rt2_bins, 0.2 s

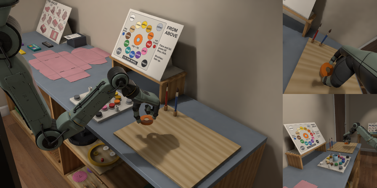R 524 212 109, 3 1 -100, 92 40 3, 34, tips 19 19 149, 20 89 150, 8 54 76, -13 52 67. Base. Camera 554 -799 831, -5 86 -51, 100 7 2

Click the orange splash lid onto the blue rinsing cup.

0 98 159 135 128 129 148 214 128 128 128 128 128 128 128 128 128 128 128 128 128 128 128
